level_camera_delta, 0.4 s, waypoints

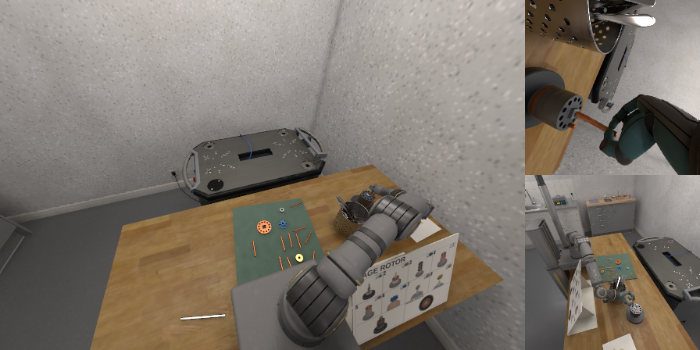R 550 640 546, 45 54 71, -84 -2 55, 0, tips 15 31 91, 16 47 92, 6 38 52. Base. Camera 817, 0 71 71, 100 0 0

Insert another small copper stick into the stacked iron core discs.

R503520497t501505496i501495497m500500500
